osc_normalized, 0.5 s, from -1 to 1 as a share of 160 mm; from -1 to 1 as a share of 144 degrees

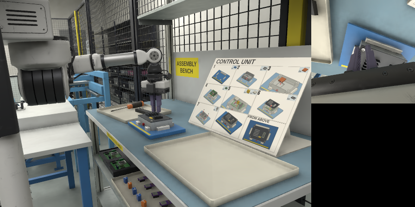R 707 123 916, 0 1 -100, 30 -95 0, 13. Base. Camera 48 -628 1145, 65 74 -20, 75 -66 -5

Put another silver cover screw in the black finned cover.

[0.072, 0.189, 0.203, 0.000, 0.000, 0.127, 0.63, 0.000, 0.000, 0.000]
